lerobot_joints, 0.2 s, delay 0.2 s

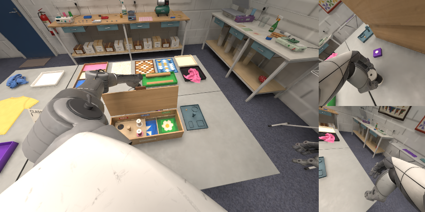R joints 94 93 -135 126 9 -27 123, 546 -370 345, 4 25 -97, 98 -17 0, 49, tips 13 18 134, 25 83 135, 7 84 135, -11 84 131. L joints 36 60 -60 56 124 -48 -84, 570 528 62, -3 5 -100, -50 86 6, 27, tips 15 -29 134, 25 -73 136, 7 -72 135, -11 -67 131. Torso joints 941. Base. Head 36 53. Camera 117 44 831, 49 35 -80, 58 -81 0
{"right_j1.pos": 93.9, "right_j2.pos": 92.7, "right_j3.pos": -135.3, "right_j4.pos": 126.3, "right_j5.pos": 8.7, "right_j6.pos": -27.0, "right_j7.pos": 122.9, "right_grip.pos": 47, "right_thumb_x.pos": 13.3, "right_thumb_y.pos": 18.3, "right_thumb_z.pos": 134.0, "right_index_x.pos": 24.7, "right_index_y.pos": 83.3, "right_index_z.pos": 135.1, "right_middle_x.pos": 6.7, "right_middle_y.pos": 83.8, "right_middle_z.pos": 135.2, "right_ring_x.pos": -11.3, "right_ring_y.pos": 84.0, "right_ring_z.pos": 131.3, "left_j1.pos": 36.0, "left_j2.pos": 60.2, "left_j3.pos": -60.5, "left_j4.pos": 56.1, "left_j5.pos": 123.6, "left_j6.pos": -48.3, "left_j7.pos": -84.4, "left_grip.pos": 26, "left_thumb_x.pos": 15.0, "left_thumb_y.pos": -29.2, "left_thumb_z.pos": 134.1, "left_index_x.pos": 25.2, "left_index_y.pos": -73.4, "left_index_z.pos": 135.7, "left_middle_x.pos": 6.6, "left_middle_y.pos": -72.1, "left_middle_z.pos": 135.2, "left_ring_x.pos": -11.2, "left_ring_y.pos": -67.3, "left_ring_z.pos": 131.3, "t1.pos": 940.6, "forward.pos": 0.0, "left.pos": 0.0, "turn_left.pos": 0.0, "pan.pos": 35.5, "tilt.pos": 52.7}

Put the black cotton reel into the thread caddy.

{"right_j1.pos": 93.9, "right_j2.pos": 92.6, "right_j3.pos": -135.3, "right_j4.pos": 126.2, "right_j5.pos": 8.6, "right_j6.pos": -26.9, "right_j7.pos": 123.0, "right_grip.pos": 47, "right_thumb_x.pos": 13.7, "right_thumb_y.pos": 18.1, "right_thumb_z.pos": 134.0, "right_index_x.pos": 24.7, "right_index_y.pos": 83.3, "right_index_z.pos": 135.0, "right_middle_x.pos": 6.6, "right_middle_y.pos": 83.6, "right_middle_z.pos": 135.2, "right_ring_x.pos": -11.3, "right_ring_y.pos": 84.1, "right_ring_z.pos": 131.3, "left_j1.pos": 38.2, "left_j2.pos": 70.1, "left_j3.pos": -62.3, "left_j4.pos": 70.5, "left_j5.pos": 123.2, "left_j6.pos": -47.1, "left_j7.pos": -75.4, "left_grip.pos": 11, "left_thumb_x.pos": 16.1, "left_thumb_y.pos": -43.4, "left_thumb_z.pos": 130.0, "left_index_x.pos": 24.2, "left_index_y.pos": -62.4, "left_index_z.pos": 132.7, "left_middle_x.pos": 6.6, "left_middle_y.pos": -66.7, "left_middle_z.pos": 133.2, "left_ring_x.pos": -11.2, "left_ring_y.pos": -66.3, "left_ring_z.pos": 131.3, "t1.pos": 940.7, "forward.pos": 0.0, "left.pos": 0.0, "turn_left.pos": 0.0, "pan.pos": 35.5, "tilt.pos": 52.7}
